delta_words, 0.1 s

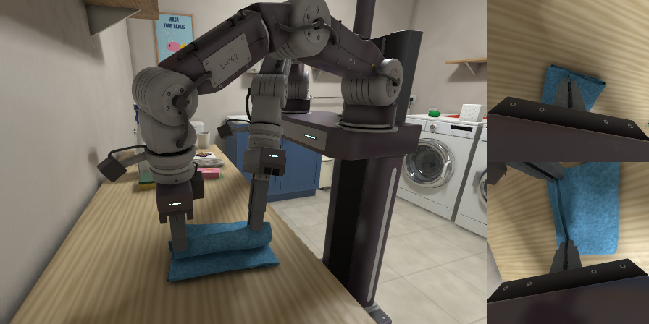R 23 250 406, -11 94 -33, -27 29 92, 4. L -115 264 368, -6 98 20, -28 -21 94, 5. Camera 317, 0 30 96, 100 0 0

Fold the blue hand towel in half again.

R down 2 near 1 tipaway 0 close 4 L down 1 tipaway 0 close 5
